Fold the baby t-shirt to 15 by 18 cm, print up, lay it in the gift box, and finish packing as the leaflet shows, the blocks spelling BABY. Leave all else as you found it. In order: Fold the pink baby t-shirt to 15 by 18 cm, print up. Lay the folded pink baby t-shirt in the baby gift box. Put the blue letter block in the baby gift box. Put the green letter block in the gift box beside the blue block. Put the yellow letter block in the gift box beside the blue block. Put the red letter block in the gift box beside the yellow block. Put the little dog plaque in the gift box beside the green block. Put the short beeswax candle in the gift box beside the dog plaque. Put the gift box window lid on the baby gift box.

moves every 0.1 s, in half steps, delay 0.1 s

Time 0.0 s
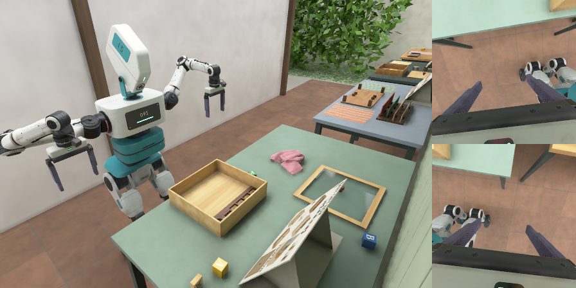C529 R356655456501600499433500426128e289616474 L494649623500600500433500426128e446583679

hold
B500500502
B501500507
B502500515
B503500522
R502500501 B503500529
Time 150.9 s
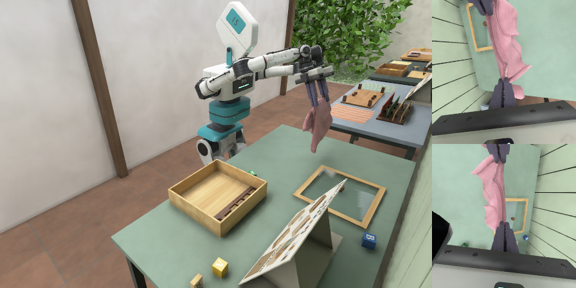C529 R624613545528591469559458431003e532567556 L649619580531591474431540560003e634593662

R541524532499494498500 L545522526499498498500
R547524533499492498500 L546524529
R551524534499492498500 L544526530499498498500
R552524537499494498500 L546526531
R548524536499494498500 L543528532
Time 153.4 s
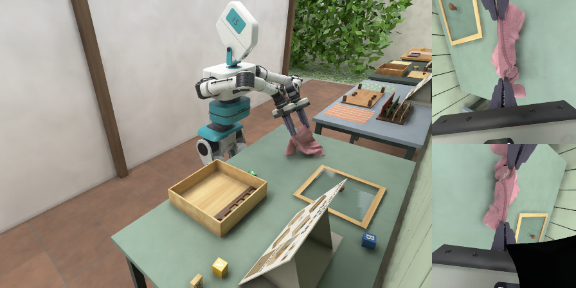C529 R608669573539585464561447441003e533580549 L635671603540586467434552554003e638623692

R455542515 L457540513
R454542519 L456540517
R453540521e508516502 L457538522502500501500
R452538524501500502500e509514505 L456536523
R454538525e511520505 L456534523503500503500
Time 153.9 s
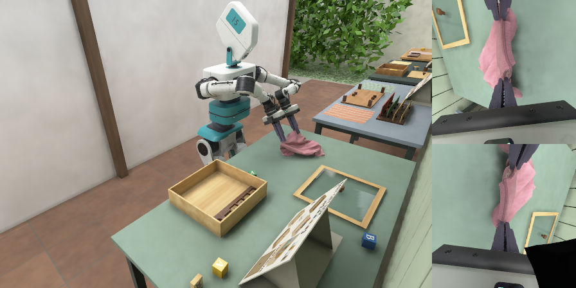C529 R595680579539585465561447441003e534585548 L623682608540585467434552554003e635630692

R453538527501500502500e511520505 L456532523
R452536526501500502500 L456532525
R453530527501500502500 L454532525501500502500e492518498
R450530530503500505500 L453530527505500505500
R449530534504500507500 L452528531507500506500
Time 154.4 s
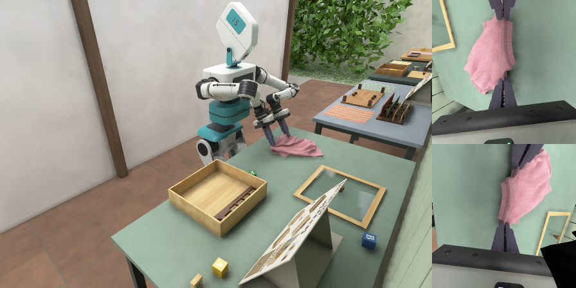C529 R581691587537587467563450440003e537591550 L609692616538587469432549555003e633636691

R448526538506500508500 L451524535506500508500
R449522536506500508500 L451520536506500508500
R459518530507500506500 L459516528505500505500
R470512521505500505500 L472512519505500503500
R485506510 L485506510
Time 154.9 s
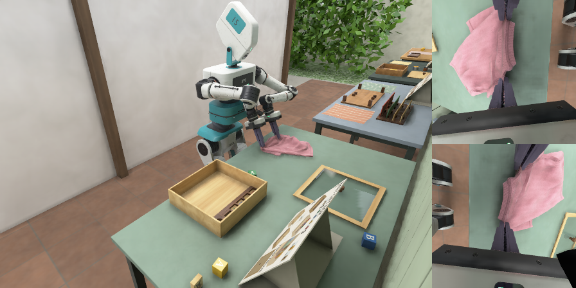C529 R569696595533590471565456438003e540598551 L598697624533590473430543557003e630642690

R495502503
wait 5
R500500500500500500517
hold
hold
hold
hold
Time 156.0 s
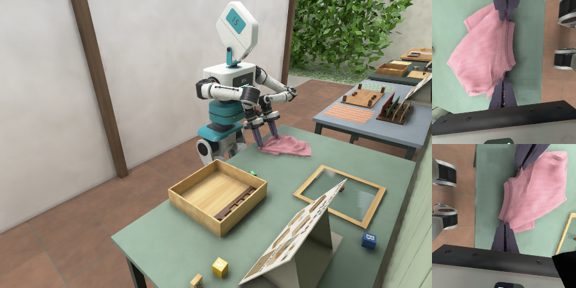C529 R568697596532590472565457437003e540598551 L596697625533591474430542557003e630642690

hold
hold
hold
R500492500502500501505
R501478498503498503500
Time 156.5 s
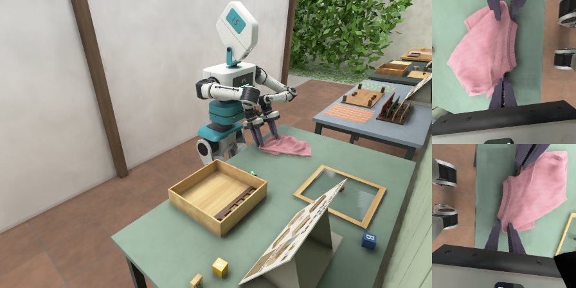C529 R568696596531591472565458437025e539597551 L596697625533591474430542557003e630642690

R503468495506496508511
R507462489511494513500e464454474
R516464479513492514500
R530474467513494514500
R538484458512494516500
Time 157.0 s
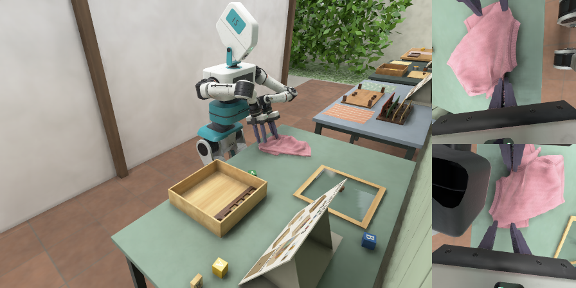C529 R572688592522596482573472438036e529588543 L596697625533591474430542557003e630642690

R541488457514494516500
R541492457514494516500
R542498453512492516500
R541508455511492513500
R535520464509494513500
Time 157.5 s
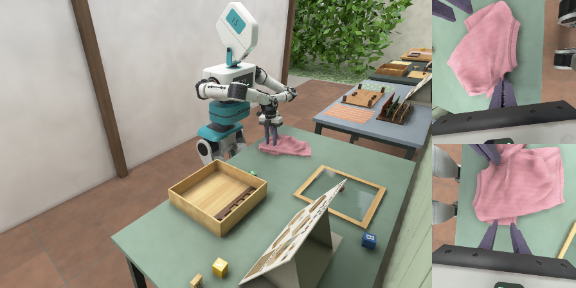C529 R583687579508600496580492440036e523590538 L596697625533591474430542557003e630642690

R526528472508496510500
R520528480504498507500
R511520489503498505500
R503508495
hold
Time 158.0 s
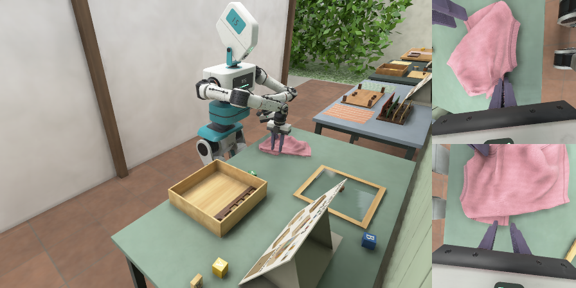C529 R587693575501600501581500442036e526596539 L596697625533591474430542557003e630642690

R500500500
hold
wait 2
R501498502
Re503492503
hold
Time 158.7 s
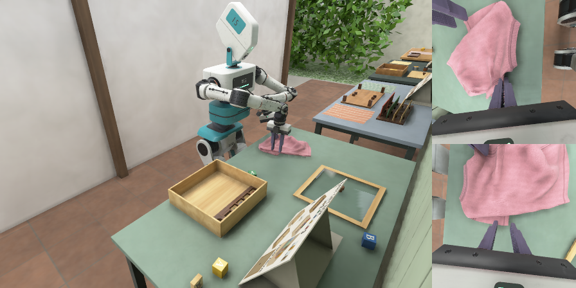C529 R587692575501600501581500442036e526596539 L596697625533591474430542557003e630642690

hold
hold
R501516496
R502532494
R502536494
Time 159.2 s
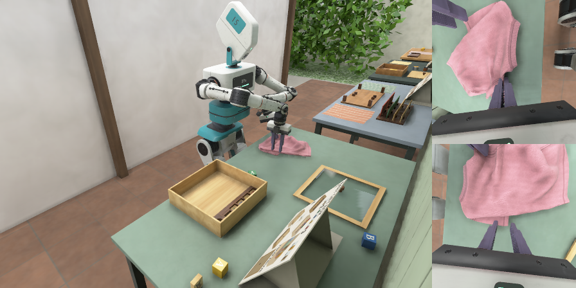C529 R588695575501600501581500442036e526598539 L596697625533591474430542557003e630642690

R503530495
R501518496
R501506498
hold
hold
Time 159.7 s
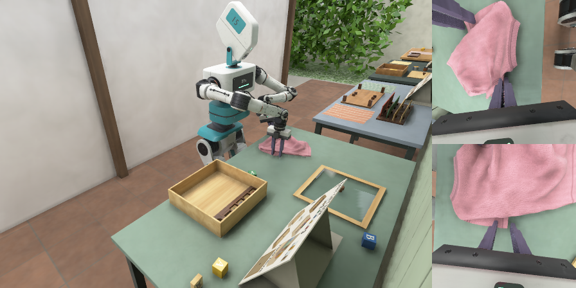C529 R588700574501600501581500442036e527600539 L596697625533591474430542557003e630642690

R500502500
R500504500
R500504500498500499492
R500504500
hold
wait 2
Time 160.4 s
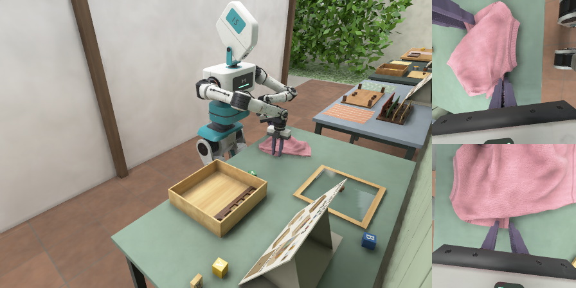C529 R588700574501600501581500442028e527600539 L596697625533591474430542557003e630642690

hold
R500506500500500500490
R500506500500500500490
R501506498
hold
R501506498500502500491
R501506498500502500491
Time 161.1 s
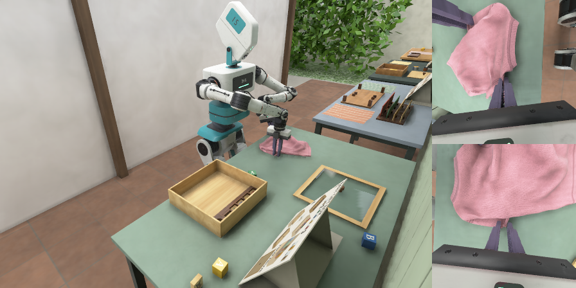C529 R588700574501600501581500442018e527601539 L596697625533591474430542557003e630642690

R501506498499500498491
hold
R501506498500500500495
R501506498500500500495
R501506498500500500495
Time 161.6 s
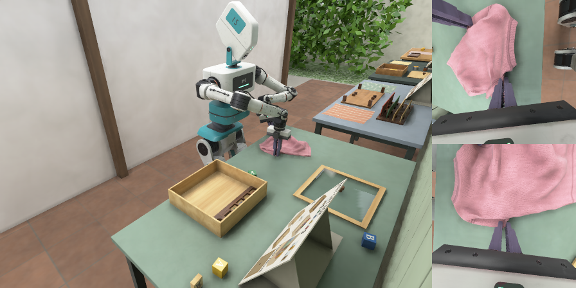C529 R588700574501600501581500442010e527601539 L596697625533591474430542557003e630642690

hold
hold
hold
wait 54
R495504495498508499500
R492500490498516499500
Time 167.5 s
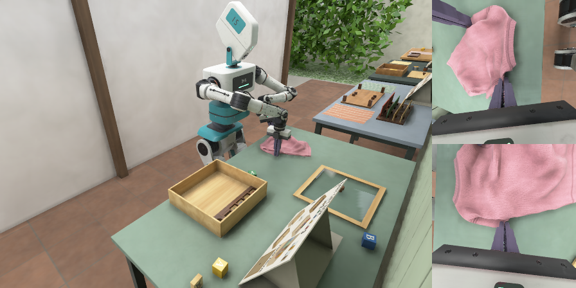C529 R588700574501600501581500441003e526600539 L596697625533591474430542557003e630642690

R490496485500524500500
R486492482500532500500
R486488482500534500500
R487486480499534502500
R484488481499534502500
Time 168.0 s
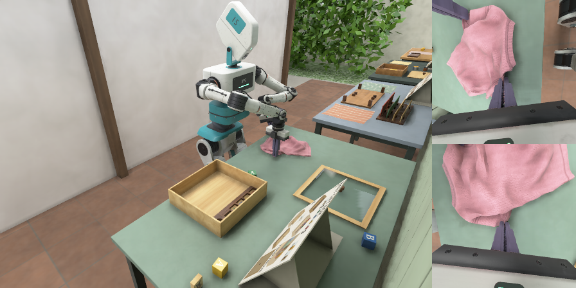C529 R584698569502600500562499421003e522599536 L596697625533591474430542557003e630642690

R482490481498534499500
R482490481498534499500e482484491
R482492483500534500500e480484490
R482494483500534500500
R479498484499534502500
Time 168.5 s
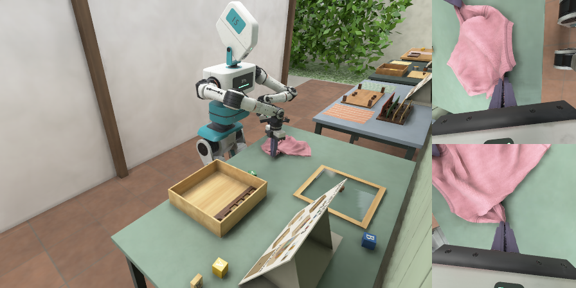C529 R579695563502600499530499405003e516596533 L596697625533591474430542557003e630642690

R477500484499534502500
R477500484500534500500 L501502502
R477500484500534500500
R477500484498532499500 L501502504502500501500
R481500487498526501500
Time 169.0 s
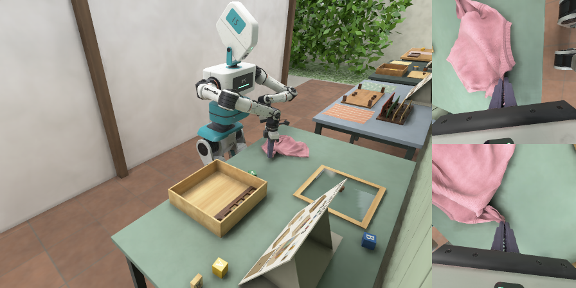C529 R573695559502600500501500400003e510595530 L596697624532591473430542557003e630642691

R485500488499520502500e490492497
R490500491498512501500
hold
hold
hold
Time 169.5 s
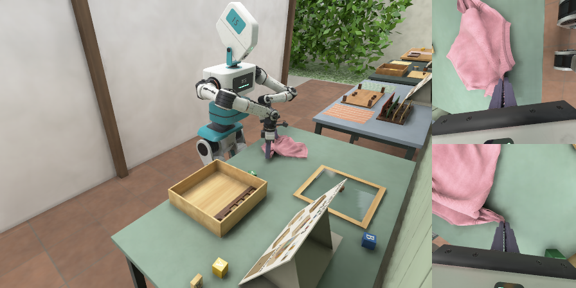C529 R570695559501600499488499401004e508594530 L596697624532591472430542557003e630642691

R496502491
R493502488498504501500
R492502485498506501490
R490502485498506501500
R487502486498506501500
R487502486498506501500
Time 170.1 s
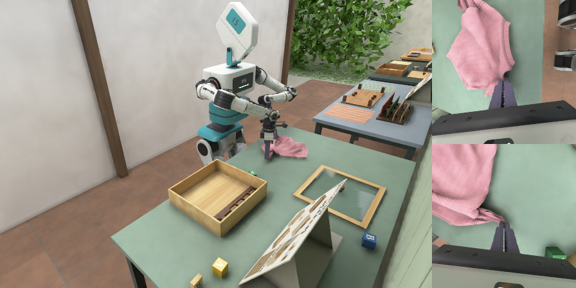C529 R568696557501600500484500401002e506595529 L596697624532591472430542557003e630642691

R489502487498506501500
R490502485498506501500
R500500500500500500500 L500500500500500500500
R504500499498498501500
R502500494
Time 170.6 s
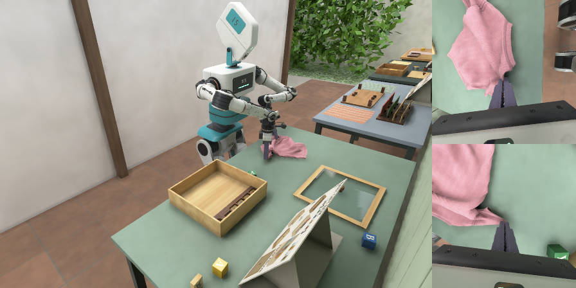C529 R568696557502600501482501402002e505595528 L596697623531590471430542557003e630642691

hold
hold
hold
R502504499496502501500
R505508505
R506510510495502503500
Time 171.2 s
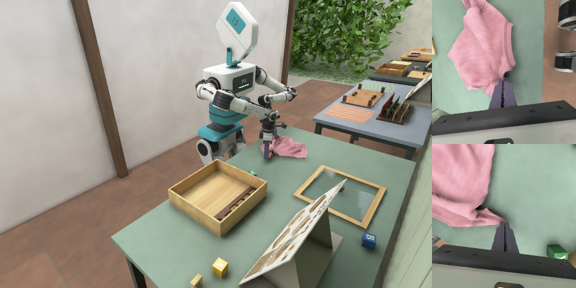C529 R568696558502600500481500402002e507595529 L596697623531590471430542557003e630642691

R506510510
R503506505
hold
hold
hold
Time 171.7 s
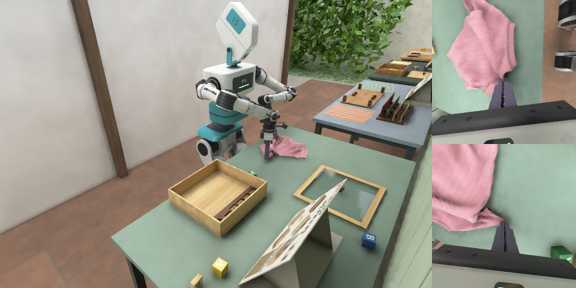C529 R569697560501600498480498402002e509596530 L596697623531591471430542557003e630642691

L500500500500500500500
hold
hold
hold
L501500502502500501517
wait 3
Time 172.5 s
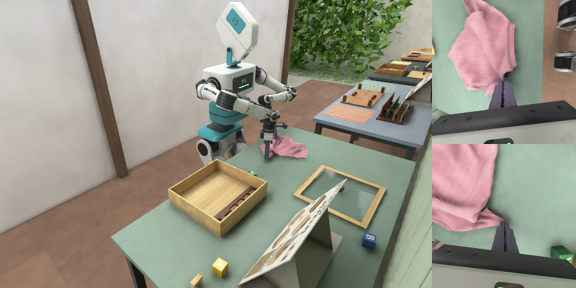C529 R569698559501600498480498402002e509596530 L596697623531591471429542557019e630642691

hold
hold
L501494502501498498505
L502480507504496501500
L506466508507496504515
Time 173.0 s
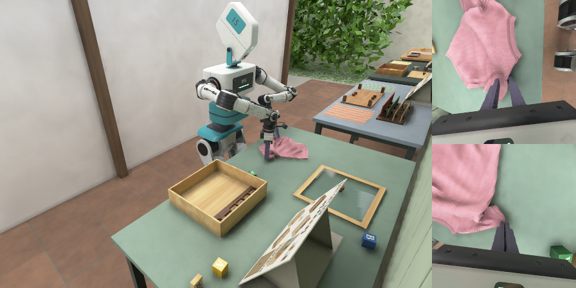C529 R569697559500600498480498402002e510596530 L596695624531591473429541557025e631641690

L515456504509492506500
L528456497508486508500e521456485
L542468482509480513500e522450487
L554478469508476515500e516464494
L557482464506476516500
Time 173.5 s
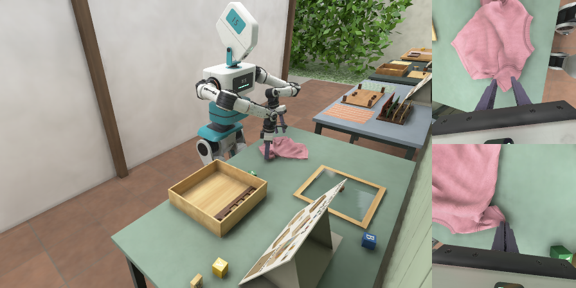C529 R569697559500600498481498402002e510596530 L605685621525596485417529548040e635632687

L560484462507476514500
L558486462507476514500
L556488461507476514500
L558490460507476514500
L558496460507476514500
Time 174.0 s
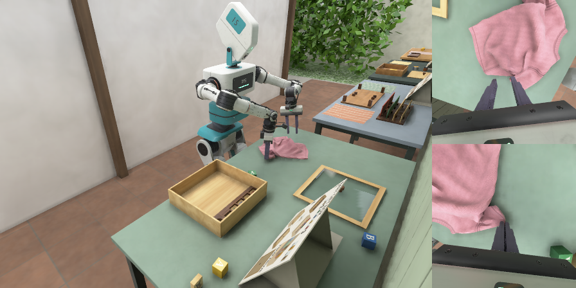C529 R569697560500600498481498402002e510596530 L621681610512599497405512528040e636628681

L555506459504476516500
L543516462501480513500
L533518470500484508500
L524514481500488506500
L511506490
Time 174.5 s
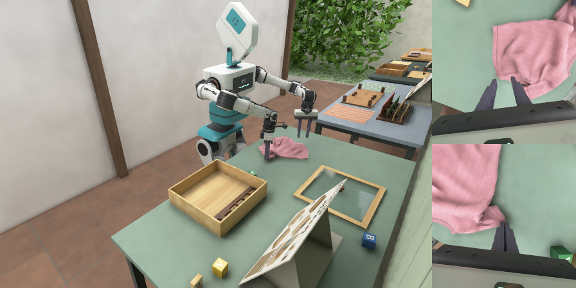C529 R569698559500600498481498402002e510596530 L631684601500600501401500511040e634628673

hold
L500500500
hold
L500504500
L501512498
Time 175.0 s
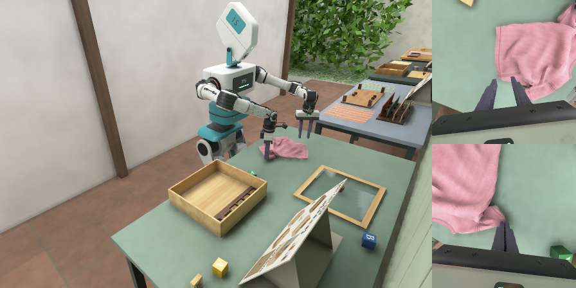C529 R569698559500600498481498402002e510596530 L632684601500600500401500511040e634628673

L501524496
L503534497
L505542495498500499500
L504544493
L503540495
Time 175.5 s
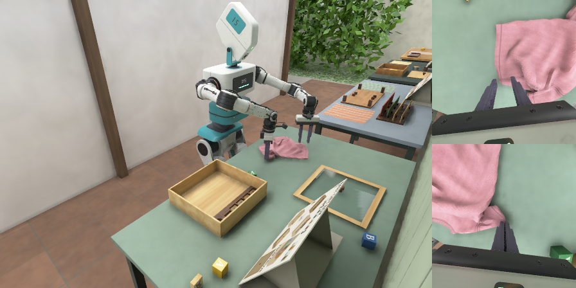C529 R569697560500600498481498402002e510596530 L632694599500600500401500511040e633632673

L503530497
L502520499
L502510501
hold
hold
